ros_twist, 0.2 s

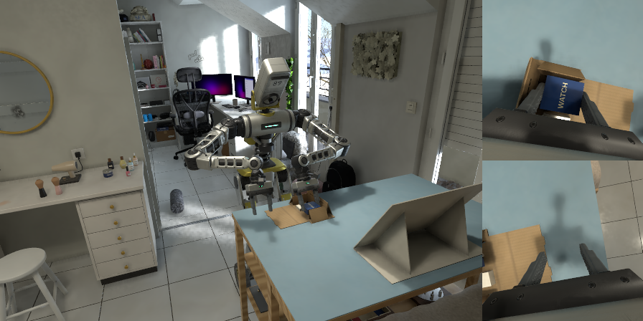R 477 -213 64, 34 -2 -94, 3 -100 3, 64. L 504 9 43, 46 2 -89, 3 -100 0, 66. Base. Camera 1531 -632 724, -89 28 -35, 32 94 -6

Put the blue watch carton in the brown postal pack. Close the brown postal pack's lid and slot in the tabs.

right_twist: {linear: {x: 0.000, y: 0.000, z: 0.000}, angular: {x: 0.00, y: 0.00, z: 0.00}}
right_gripper: {position: 0.064}
left_twist: {linear: {x: 0.001, y: 0.000, z: -0.084}, angular: {x: 0.00, y: 0.00, z: 0.00}}
left_gripper: {position: 0.060}
cmd_vel: {linear: {x: 0.000, y: 0.000}, angular: {z: 0.00}}
